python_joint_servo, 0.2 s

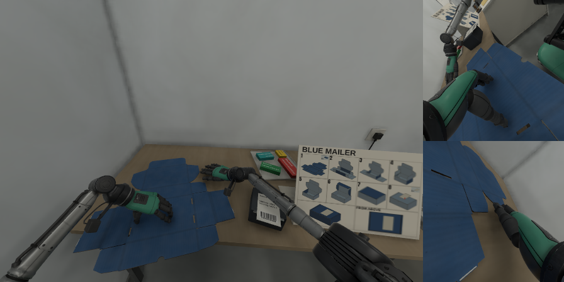R joints 54 21 -47 59 63 -37 -39, 685 -95 731, 29 5 -96, 63 74 23, 27, tips 55 104 75, 27 143 97, 5 150 107, -17 145 97, -40 123 85. L joints 32 34 -22 96 73 -84 -69, 487 168 774, 10 -1 -99, 1 100 -1, 96, tips 15 11 124, 21 -104 125, 4 -104 125, -12 -105 122, -28 -103 103. Torso joints 215. Base. Camera 166 -9 1289, 86 -9 -50, -9 -100 2
right.servo_j([0.941, 0.361, -0.814, 1.032, 1.098, -0.638, -0.682])
right.gripper.move(0.027)
right.move_thumb(0.055, 0.104, 0.075)
right.move_index(0.027, 0.143, 0.097)
right.move_middle(0.005, 0.150, 0.107)
right.move_ring(-0.017, 0.145, 0.097)
right.move_little(-0.040, 0.123, 0.085)
left.servo_j([0.551, 0.599, -0.376, 1.671, 1.275, -1.473, -1.198])
left.gripper.move(0.096)
left.move_thumb(0.015, 0.011, 0.124)
left.move_index(0.021, -0.104, 0.125)
left.move_middle(0.004, -0.104, 0.125)
left.move_ring(-0.012, -0.105, 0.122)
left.move_little(-0.028, -0.103, 0.103)
torso.move(0.215)
base.move(0.000, 0.000, 0.000)

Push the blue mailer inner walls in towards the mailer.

right.servo_j([0.943, 0.358, -0.813, 1.024, 1.103, -0.638, -0.688])
right.gripper.move(0.028)
right.move_middle(0.005, 0.153, 0.102)
left.servo_j([0.527, 0.588, -0.388, 1.634, 1.258, -1.431, -1.240])
left.move_thumb(0.015, 0.010, 0.124)
left.move_middle(0.004, -0.105, 0.125)
base.move(0.000, 0.000, -0.001)
